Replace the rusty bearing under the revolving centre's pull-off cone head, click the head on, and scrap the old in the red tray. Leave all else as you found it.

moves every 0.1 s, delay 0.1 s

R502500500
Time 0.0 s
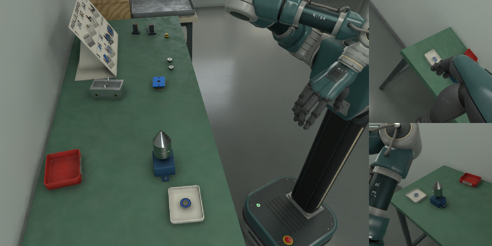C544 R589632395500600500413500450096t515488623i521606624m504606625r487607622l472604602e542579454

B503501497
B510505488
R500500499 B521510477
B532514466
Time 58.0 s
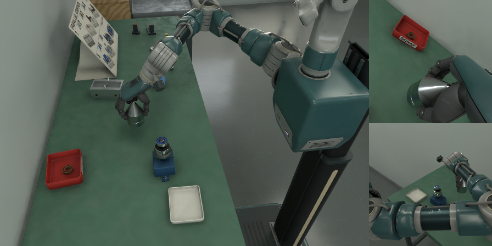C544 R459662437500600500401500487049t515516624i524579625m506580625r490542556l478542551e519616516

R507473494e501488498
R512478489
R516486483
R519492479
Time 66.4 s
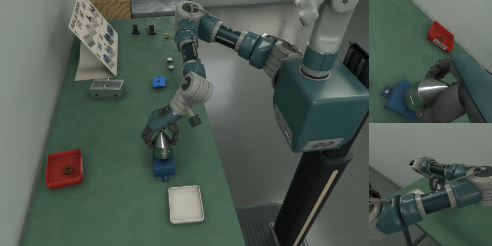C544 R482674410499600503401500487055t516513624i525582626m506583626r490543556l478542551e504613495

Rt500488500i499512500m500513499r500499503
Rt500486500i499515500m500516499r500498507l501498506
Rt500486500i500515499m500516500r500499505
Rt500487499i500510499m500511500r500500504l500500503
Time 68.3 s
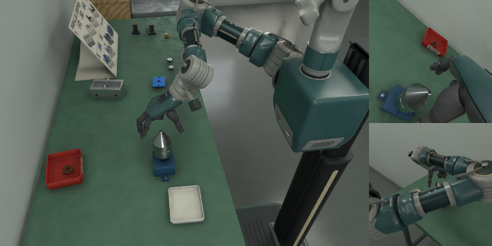C544 R482656411500600501401500487096t516488623i524606624m506606625r490540566l479540559e507605497

R505465498499500500500e508483502
R511469498
R518473498
R522478498
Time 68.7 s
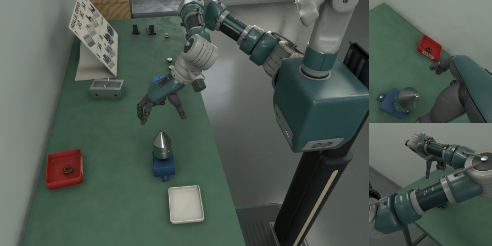C544 R487643410500600500401499487096t516488623i524606624m506606625r490540566l479540559e510598497

R525482498
R526484500
R524486501
R520489501
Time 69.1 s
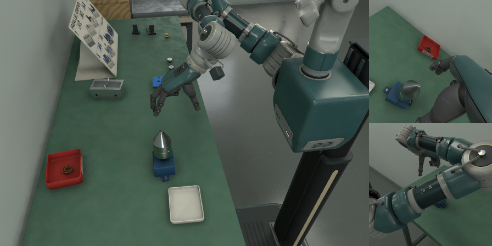C544 R498637411499600500401499487096t516488623i524606624m506606625r490540566l479540559e513593497

R515492500e505491501
R511494500
R507497499
hold
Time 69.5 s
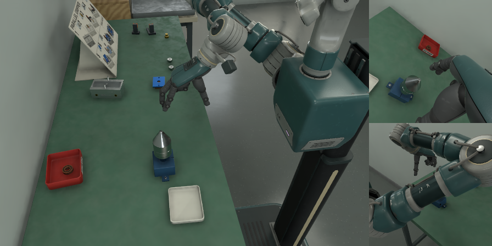C544 R501635411500600500401500487096t516488623i524606624m506606625r490540566l479540559e514590497

R501499499
hold
hold
hold
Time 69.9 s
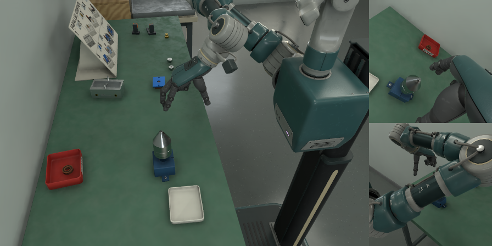C544 R501635411500600500401500487096t516488623i524606624m506606625r490540566l479540559e514590497

hold
hold
hold
hold
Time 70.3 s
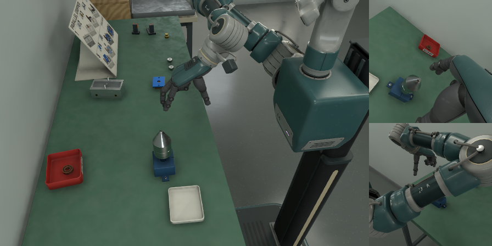C544 R501635411500600500401500487096t516488623i524606624m506606625r490540566l479540559e514590497

done
